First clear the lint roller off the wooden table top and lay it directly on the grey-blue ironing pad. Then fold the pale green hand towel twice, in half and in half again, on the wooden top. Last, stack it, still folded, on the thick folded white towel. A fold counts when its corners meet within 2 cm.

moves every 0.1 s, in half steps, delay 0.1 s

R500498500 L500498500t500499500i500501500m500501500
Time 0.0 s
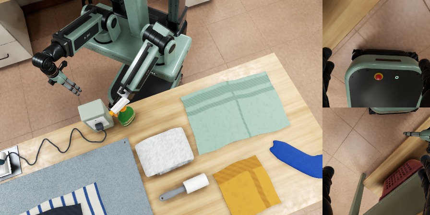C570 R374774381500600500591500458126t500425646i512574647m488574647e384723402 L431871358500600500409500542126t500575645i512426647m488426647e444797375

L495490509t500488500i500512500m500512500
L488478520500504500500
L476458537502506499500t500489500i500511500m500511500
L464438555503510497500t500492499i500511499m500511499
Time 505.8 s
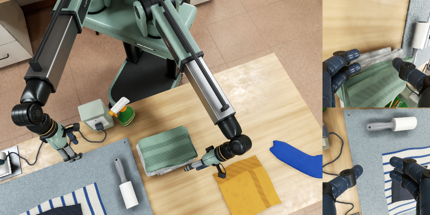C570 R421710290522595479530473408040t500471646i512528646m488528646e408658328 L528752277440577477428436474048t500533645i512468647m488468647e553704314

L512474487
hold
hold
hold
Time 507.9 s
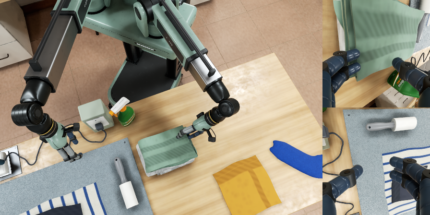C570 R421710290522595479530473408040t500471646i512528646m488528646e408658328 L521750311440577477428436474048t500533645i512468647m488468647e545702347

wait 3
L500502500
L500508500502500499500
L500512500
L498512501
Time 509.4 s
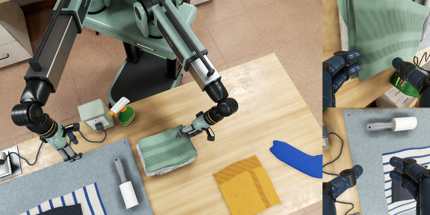C570 R420710290522595479530473408040t500471646i512528646m488528646e408658328 L520753313440577478428436473047t500533645i512469647m488469647e544704348

hold
Lm500498500
Li500499501
Lm500498501
L497498503
hold
L496498506
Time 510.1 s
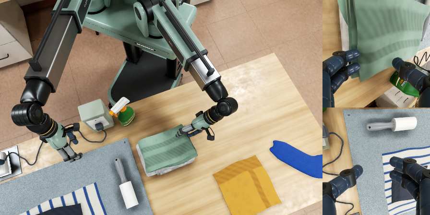C570 R420710290522595479530473408040t500471646i512528646m488528646e408658328 L520753313440577478428436473049t500533645i512467647m488467646e544704348

L497500508
L497500508
Lm500501500
hold
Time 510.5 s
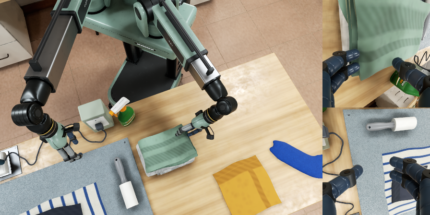C570 R421710290522595479530473408040t500471646i512528646m488528646e408658328 L520753315440577478428436473049t500533645i512467647m488467647e543704349

hold
L498500501i500501500
L496502501
L497502503
L496502506m500501500
L496500506
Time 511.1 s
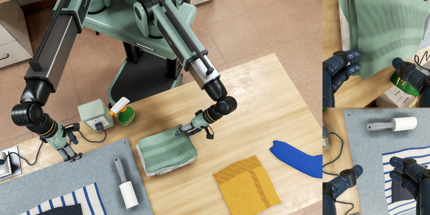C570 R421710290522595479530473408040t500471646i512528646m488528646e408658328 L520754315440577478428436473048t500533645i512468647m488468647e543704350

L495500509
hold
hold
hold
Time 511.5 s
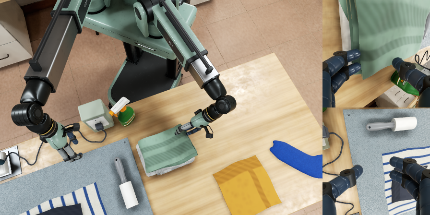C570 R420710290522595479530473408040t500471646i512528646m488528646e408658328 L519754316440577478428436473047t500533645i512469647m488469647e543704351

hold
L503488501i500499500m500499500
L507478502
L516472498499500503500
L522476491500500504500
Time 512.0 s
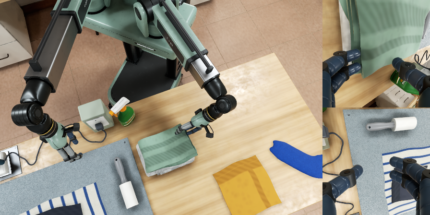C570 R420710290522595479530473408040t500471646i512528646m488528646e408658328 L520753316440577478428436473048t500533645i512468647m488468647e543703351

L537484473497500508500
L550492457495500510500
L561496442494500513500
L567500435495498515500
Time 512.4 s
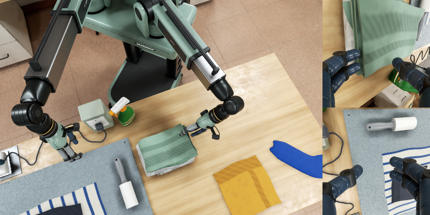C570 R420710290522595479530473408040t500471646i512528646m488528646e408658328 L525750312437574477430433474048t500533645i512468647m488468647e550702347

L567500435493498516500
L563500441493498516500
L552500452494500513500
L537498464
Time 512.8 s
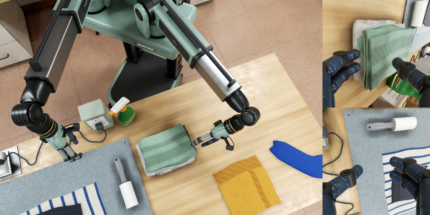C570 R421710290522595479530473408040t500471646i512528646m488528646e408658328 L537750301431567474437426476048t500533645i512468647m488468647e564706337

L520498479498500505500
hold
L501498497
hold
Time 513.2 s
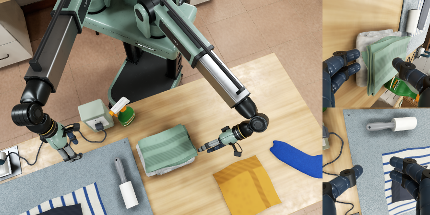C570 R421710290522595479530473408040t500471646i512528646m488528646e408658328 L542750296428564473440423477048t500533645i512468647m488468647e570708333

hold
hold
L496490501502500493500t500512500i500488500m500488500
L494482500504500488500t500524500i500476500m500476500
L489474500504500483500t500535500i500466500m500466500
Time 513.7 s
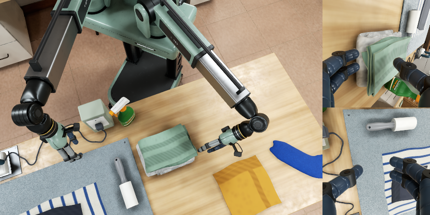C570 R421710290522595479530473408040t500471646i512528646m488528646e408658328 L542749296429565473439424477058t500538646i512463647m488463647e570708333

L487472501506500483500t500526500
L487470501508500482500m500484499
L489470500507500480500t500506499
L487470501507500480500
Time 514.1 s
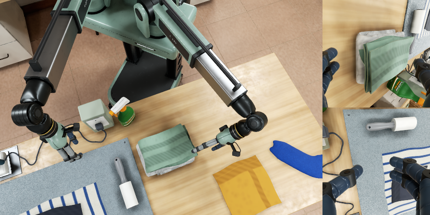C570 R421710290522595479530473408040t500471646i512528646m488528646e408658328 L540745296436573476432432474117t500568646i512433647m488433647e565700332

L487470501507500480500
L485472500507500480500t500501500
L484476498507500480500t500499500
L480482497507500480500t500499500
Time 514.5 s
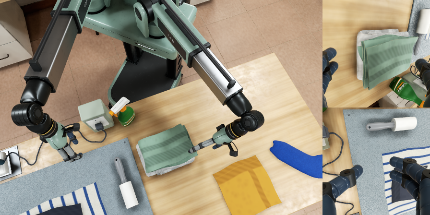C570 R421710290522595479530473408040t500471646i512528646m488528646e408658328 L538741296445581479424442472120t500570645i512433647m488432647e559692330

L475488497507500480500
L469494497507500480500
L466498496507502480500
L464502497507500480500
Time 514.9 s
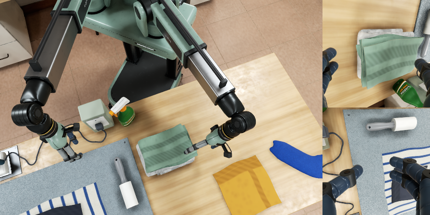C570 R421710290522595479530473408040t500471646i512528646m488528646e408658328 L534740296456588483418452469119t500569645i512433647m488432647e551687328

L462504496507500480500
L462506496507500480500
L460506496507500480500
L460506496508500482500
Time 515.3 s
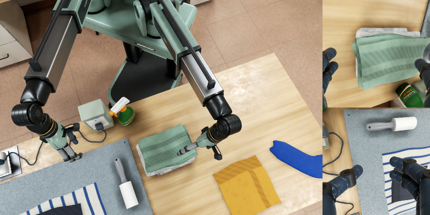C570 R420710290522595479530473408040t500471646i512528646m488528646e408658328 L529741295466593487413464468119t500569645i512433647m488432647e540686326

L460506496508500482500
L462506496507500480500
L462506496507500480500
L462506496507500480500
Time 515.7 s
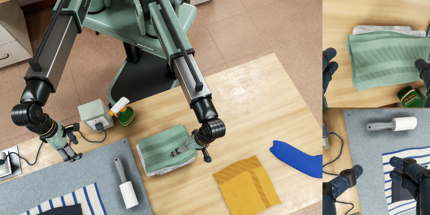C570 R420710290522595479530473408040t500471646i512528646m488528646e408658328 L522742294477597491409476466119t500569645i512433647m488432647e530685324

L462506496507500480500
L462508496507500480500
L462508496507500480500
L462508496507500480500
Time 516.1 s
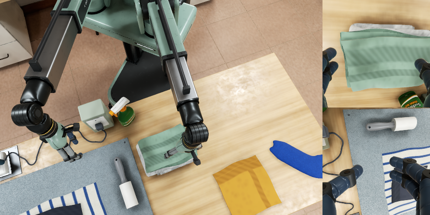C570 R420710290522595479530473408040t500471646i512528646m488528646e408658328 L516744293489599496407488465119t500569645i512433647m488432647e519685321

L466510496505500481500
L473516498505500485500
L480520499
L487526501502500495500
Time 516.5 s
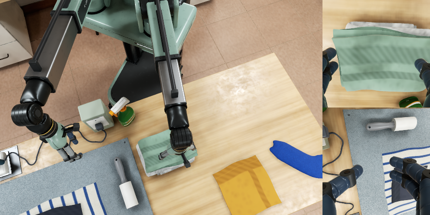C570 R420710290522595479530473408040t500471646i512528646m488528646e408658328 L511746293499600499406499465119t500569645i512433647m488432647e509686318

L492528501
L496530501
L498528501
L498520501
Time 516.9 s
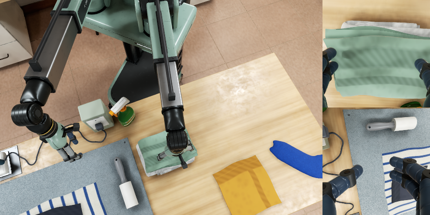C570 R420710290522595479530473408040t500471646i512528646m488528646e408658328 L510752293501600500406501465119t500569645i512433647m488432647e506690318

hold
hold
hold
L500504500
L500508500
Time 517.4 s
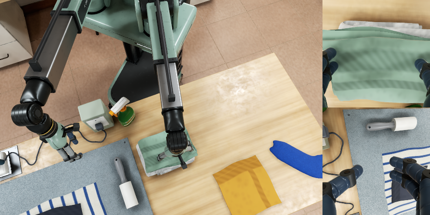C570 R420710290522595479530473408040t500471646i512528646m488528646e408658328 L510754293501600500406500465119t500569645i512433647m488432647e506693318

L500514500501500502500
L501514502
hold
L498504501
